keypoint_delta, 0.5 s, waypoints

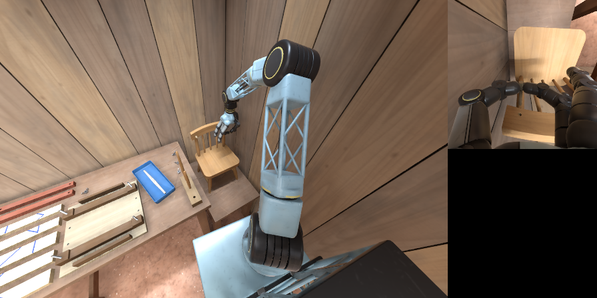R 39 696 805, 0 100 0, -88 0 -48, 4, tips 0 -16 158, 30 95 176, 0 11 160, -30 95 176. Camera 1162, 0 73 68, 100 0 0

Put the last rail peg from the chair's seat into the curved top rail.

R496498514495499499503499503t500505498i500500500m500492496r500500500
